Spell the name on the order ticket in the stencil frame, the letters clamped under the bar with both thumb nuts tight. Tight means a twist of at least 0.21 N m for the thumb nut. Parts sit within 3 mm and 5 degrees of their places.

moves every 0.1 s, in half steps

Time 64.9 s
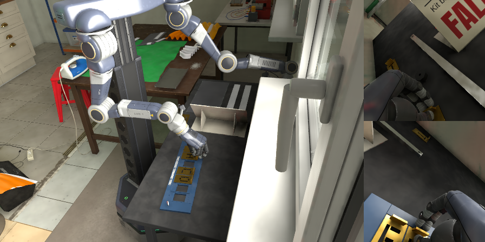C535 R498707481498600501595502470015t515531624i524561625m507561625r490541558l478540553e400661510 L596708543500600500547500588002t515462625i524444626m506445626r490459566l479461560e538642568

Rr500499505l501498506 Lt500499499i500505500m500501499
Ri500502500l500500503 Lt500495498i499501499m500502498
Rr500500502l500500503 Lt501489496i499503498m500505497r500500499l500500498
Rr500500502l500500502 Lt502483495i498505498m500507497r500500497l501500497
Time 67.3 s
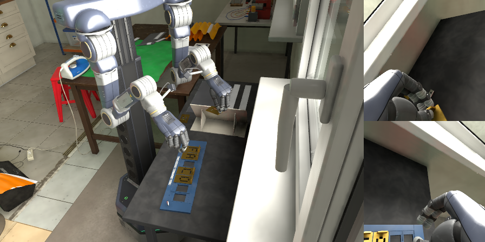C535 R480662444503600498572497431020t515529624i523565625m507565625r490540566l478539560e415663502 L523669504506600501435503576000t515460625i523445625m507446625r490458556l478459551e484663585

R470432444498522500500 L425552420498460496500
R476446456498516500500 L428558424498458496500
R482462468498512500500 L430564428498456496500
R488478482 L434566430498452498500
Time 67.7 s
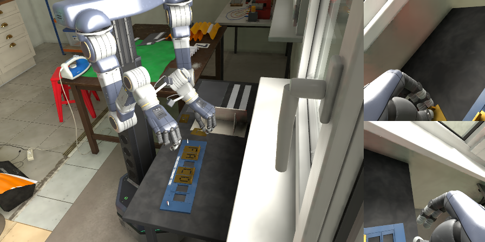C535 R475652435503600497564495423020t515529624i523565625m507565625r490540566l478539560e425662492 L507683487509600503414506551000t515460625i523445625m507446625r490458556l478459551e489663574

R494490494 L440564430496448498500
R498498500 L448562436496450498500
L456560446498456500500
L470552464498466502500
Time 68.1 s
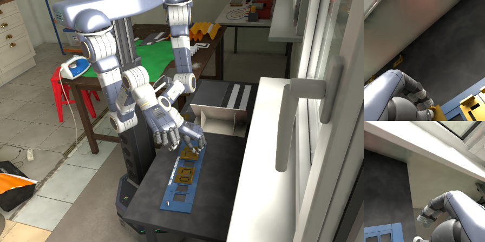C535 R475651434503600497563496423020t515529624i523565625m507565625r490540566l478539560e426662491 L496697473509599504402509518000t515460625i523445625m507446625r490458556l478459551e489659552

L486544484498482502500
L494530498498494502500
L498512502
R500498504
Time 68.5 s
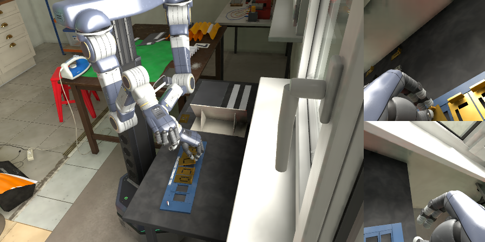C535 R475651434503600497564496423020t515529624i523565625m507565625r490540566l478539560e426662491 L495702472508600503401508512000t515460625i523445625m507446625r490458556l478459551e487657548

hold
R500498502500502500500
hold
hold
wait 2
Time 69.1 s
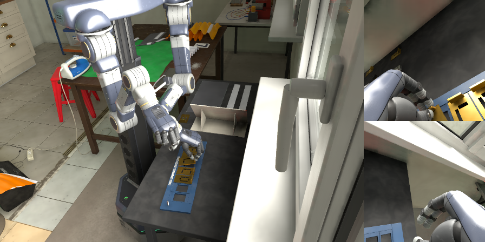C535 R475651434503600497563496422020t515529624i523565625m507565625r490540566l478539560e426662491 L495702472508600503401508512000t515460625i523445625m507446625r490458556l478459551e487657549

R500500504 L502500504
L504500504
R500498504
hold
hold
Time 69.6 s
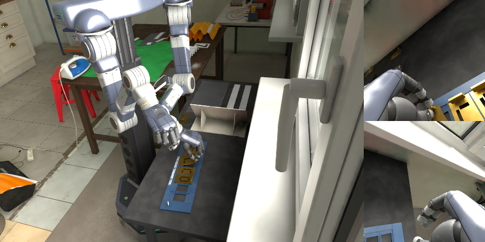C535 R475651434503600497563496422020t515529624i523565625m507565625r490540566l478539560e426662491 L495702472508600503401508512000t515460625i523445625m507446625r490458556l478459551e487657549

L500498498500508502500
L502500494502516504500
L506500492502520506500
L504498492500520506500
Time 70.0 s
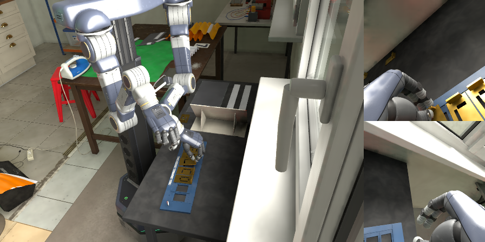C535 R475651434503600497563496422020t515529624i523565625m507565625r490540566l478539560e426662491 L496702471506600504403505522000t515460625i523445625m507446625r490458556l478459551e488658550

L502502498500512504500
L502506502
L500508502
L500506502t500484494i499506498m499507497r500499500
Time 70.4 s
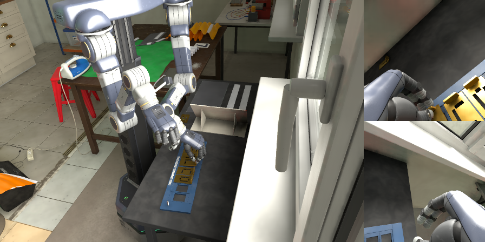C535 R475651434503600497563496422020t515529624i523565625m507565625r490540566l478539560e426662491 L496704470504600504404503528000t515460625i523445625m507446625r490458556l478459551e489658552

L498504502
L498502500500502502500
L496500498498502504500
L496500498496500504500
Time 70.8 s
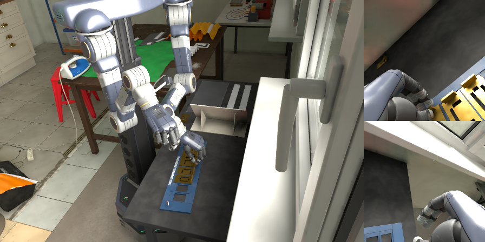C535 R475651434503600497563496422020t515529624i523565625m507565625r490540566l478539560e426662491 L495705470503600503404502528000t515460625i524445625m506446626r490457556l478459551e489658552

L498502502494498506500
L502504504494498508500
L502506506496498508500
L502506506498500506500
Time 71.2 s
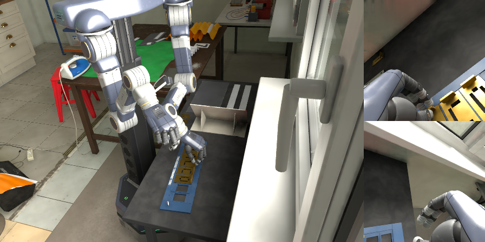C535 R475651434503600497563496422020t515529624i523565625m507565625r490540566l478539560e426662491 L496706470498600500404498527000t515460625i524445625m506446626r490457556l478459551e489659554

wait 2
Lt500489496i499505498m500505497
L500500502t500496499i500502499m500502499
Lt500501500i500499500m500499500
Lt500502500i500498500m500498500
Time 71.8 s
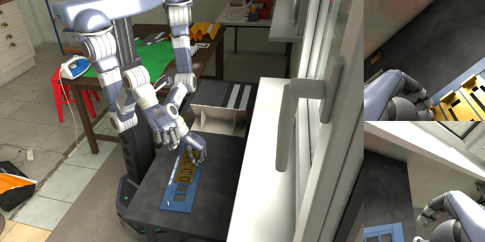C535 R475651434503600497563496422020t515529624i523565625m507565625r490540566l478539560e426662491 L496706470497600500404497527001t515461625i524444625m506445626r490457556l478459551e489659554

L500500502t500503500i500497500m500497500
Lt500504500i500496500m500496500
Lt500511500i500490500m500490500r500501502l500500503
Lt500509500i500493500r500502506l500501503
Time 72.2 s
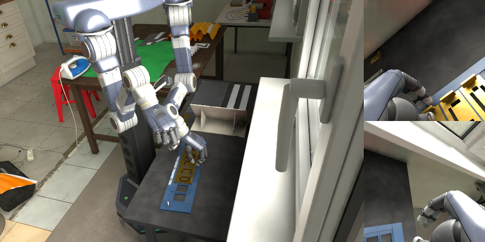C535 R475651434503600497563496422020t515529624i523565625m507565625r490540566l478539560e426662491 L496706470496600500404497527012t515466625i524439625m506440626r490457557l478459551e489659554

Lr500501504l501502506
Lm500499500l500501504
Lr500500502l500500503
Ll500500502
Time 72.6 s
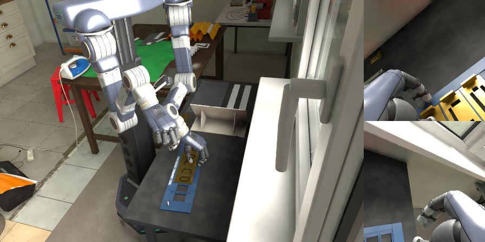C535 R475651434503600497563496422020t515529624i523565625m507565625r490540566l478539560e426662491 L496706470497600500404497527023t515472625i524434625m506434626r490459562l478460557e489659554

Lr500500502
Lr500500502
Lr500500502l501500501
Lr500500502
L500494504
L500474506r500501501
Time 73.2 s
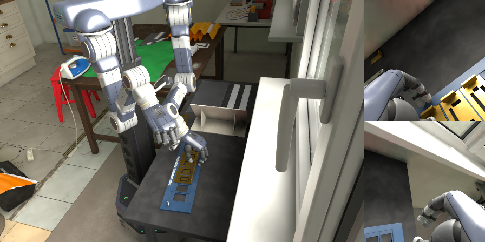C535 R475651434503600497563496422020t515529624i523565625m507565625r490540566l478539560e426662491 L496705470497600500404497527023t515472625i524434625m506434626r490459565l479460559e489659555

L504454512502502500500r500501501
L518436538502514500500
L534428568504526498500
L543430588504534496500
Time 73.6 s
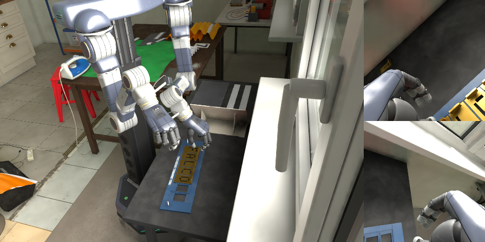C535 R475651434503600497563496422020t515529624i523565625m507565625r490540566l478539560e426662491 L501691480497600502408497540023t515472625i524434625m506434626r490460566l479460559e490661562

L545432594504536496500
L547432594504536496500
L549430592504536496500
L553432592506536494500
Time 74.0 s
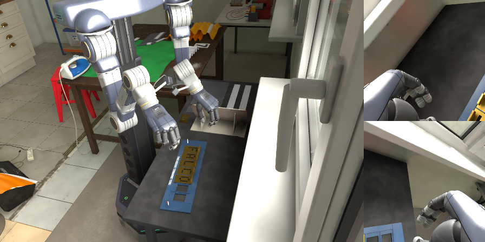C535 R475651434503600497563496422020t515529624i523565625m507565625r490540566l478539560e426662491 L512676500501600505423498564023t515472625i524434625m506434626r490460566l479460559e488663581

L557438594506536494500
L563452596506534494500
L569466598506532492500
L573488598506530490500
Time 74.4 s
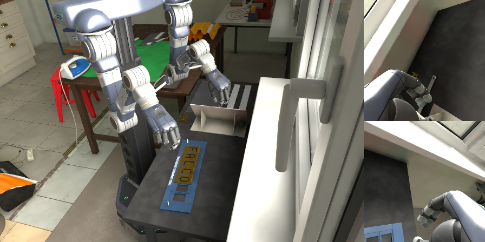C535 R475651435503600497563496422020t515529624i523565625m507565625r490540566l478539560e426662491 L527666522508599507441499581023t515472625i524434625m506434626r490460566l479460559e480662592

L575510596506526488500
L575526594506524488500
L577538590506524486500
L581548579506526488500
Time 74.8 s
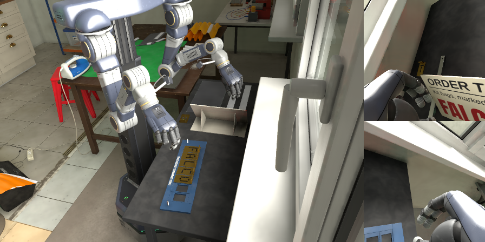C535 R475651435503600497563496422020t515529624i523565625m507565625r490540566l478539560e426662491 L545673542518598509457499590023t515472625i524434625m506434626r490460566l479460559e469659595

L584554569504528490500
L594558553502528492500
L602558535500528494500
L608556511500530496500
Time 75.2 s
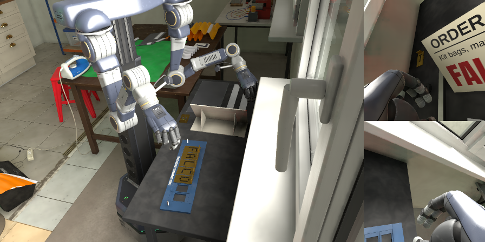C535 R475651434503600497563496422020t515529624i523565625m507565625r490540566l478539560e426662491 L567686551524597505477501597023t515472625i524434625m506434626r490460566l479460559e479663582

L610550489500530498500
L612540473502530498500
L614532467502530496500
L614524465502530494500e626454449
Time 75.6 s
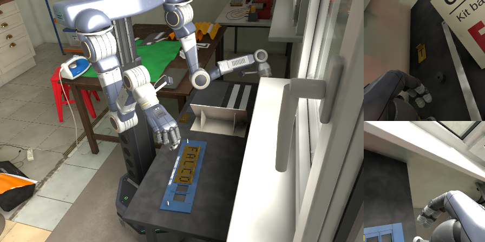C535 R475651434503600497563496422020t515529624i523565625m507565625r490540566l478539560e426662491 L593695545526597499500501600023t515472625i524434625m506434626r490460566l479460559e506659563

L612520465502528492500e622444467
L602514467500526492500
L586512471500522494500
L560516482502514494500
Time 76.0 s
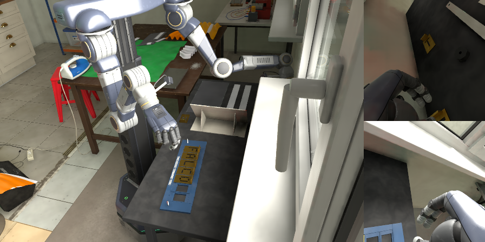C535 R475651435503600497563496422020t515529624i523565625m507565625r490540566l478539560e425662491 L614698538529595493519501598023t515472625i524434625m506434626r490460566l479460559e531646559

L532520490502508494500
L510514496
L500504500
L498500500500500500500
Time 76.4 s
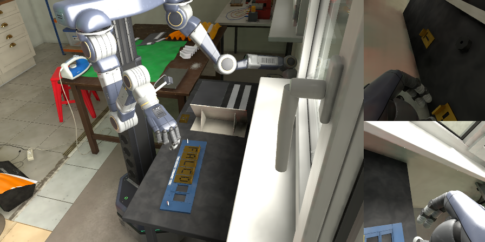C535 R475651435503600496563496422020t515529624i523565625m507565625r490540566l478539560e425662491 L617701537531595493521500598023t515472625i524434625m506434626r490460566l479460559e536642561

hold
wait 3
L496498500
L496498498
hold
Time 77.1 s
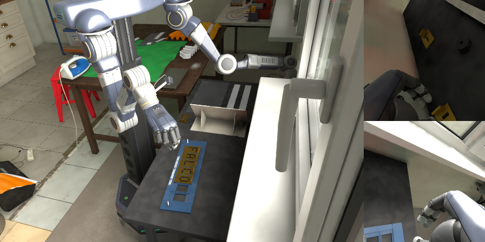C535 R475651435503600497563496422020t515529624i523565625m507565625r490540566l478539560e426662491 L617701537530595493521500598023t515472625i524434625m506434626r490460566l479460559e536642561

hold
hold
L500512500
L500524498500498500500
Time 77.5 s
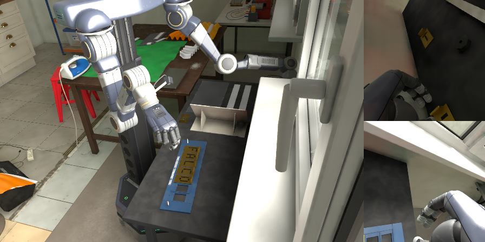C535 R475651435503600497563496422020t515529624i523565625m507565625r490540566l478539560e426662491 L617703536530595493521500598023t515472625i524434625m506434626r490460566l479460559e536642561

L500524500
L500518500
L498514500
L498510500
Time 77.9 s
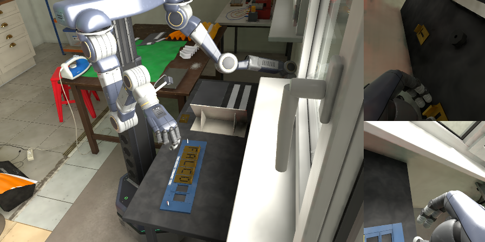C535 R475651435503600497563496422020t515529624i523565625m507565625r490540566l478539560e426662491 L617708536530595494521500598023t515472625i524434625m506434626r490460566l479460559e537642562

hold
hold
hold
Lt500493500i500505500m500506500
hold
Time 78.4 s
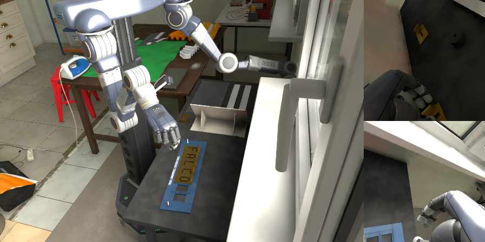C535 R475651435503600497563496422020t515529624i523565625m507565625r490540566l478539560e426662491 L618708536530595494521500598017t515469625i524437626m506437626r490460566l479460559e537641562

Lt500493500i500505500m500506500
Lt500494500i500506500m500506500
Lt500494500i500505500m500506500
Lt500494500i500506500m500506500
